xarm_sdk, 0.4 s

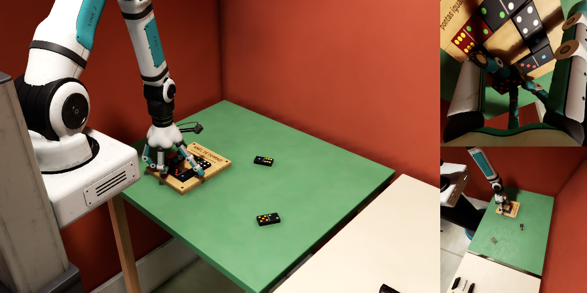R 420 100 791, -1 0 -100, -99 10 1, 28, tips 0 -22 132, 108 -36 133, 13 18 132, -13 18 132, -110 -36 132. Base. Camera -300 -720 1535, 64 55 -53, 63 -77 -3
arm.set_servo_cartesian([419.9, 100.5, 791.4, 179.5, 0.0, -96.0])
arm.set_gripper_position(152)
arm.move_thumb(0.0, -22.5, 131.7)
arm.move_index(108.1, -36.0, 133.4)
arm.move_middle(12.6, 18.0, 132.0)
arm.move_ring(-12.8, 17.9, 132.3)
arm.move_little(-110.3, -35.9, 131.6)
base.move(0.0, 0.0, 0.0)

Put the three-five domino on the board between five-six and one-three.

arm.set_servo_cartesian([420.2, 99.0, 789.7, 179.6, 0.3, -95.3])
arm.set_gripper_position(75)
arm.move_thumb(0.0, -19.8, 129.7)
arm.move_index(108.0, -36.1, 133.5)
arm.move_middle(11.3, 15.3, 130.2)
arm.move_ring(-11.1, 15.1, 130.3)
arm.move_little(-110.5, -36.0, 131.5)
